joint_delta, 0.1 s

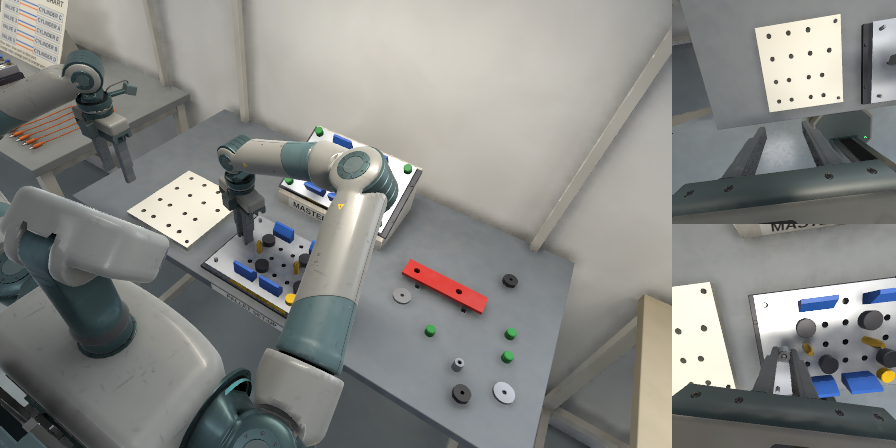R joints 112 -9 -109 89 -66 70 -76, 498 180 64, 0 0 -100, -26 -97 0, 21. L joints 104 84 -76 121 106 -113 40, 399 493 186, 0 0 -100, 0 -100 0, 66. Torso joints 624. Base. Camera -45 -347 867, 64 31 -71, 52 -85 9

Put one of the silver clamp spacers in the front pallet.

R495499496503494495504479 B500500500
